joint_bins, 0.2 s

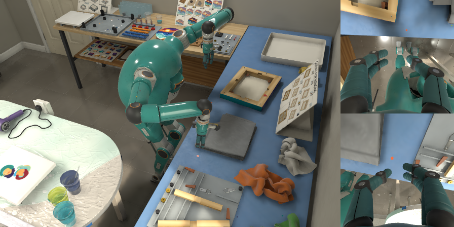R joints 93 95 -66 107 -76 91 -71, 447 -376 942, -7 0 -100, 29 -96 -2, 24, tips 0 -21 145, 12 20 147, -12 20 146. L joints 122 71 -57 136 -56 97 7, 294 138 1052, 0 1 -100, -1 -100 -1, 40, tips 0 29 146, 12 -28 147, -12 -28 147. Torso joints 415. Base. Camera 800 -1299 2027, -36 65 -67, 90 43 -7

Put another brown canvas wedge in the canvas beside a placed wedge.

126 129 127 123 128 129 119 53 128 128 128 128 128 128 128 129 128 128 128 128 128 128 128 128 82 128 128 128 128 128 128 128 128 128 128 128 128 128
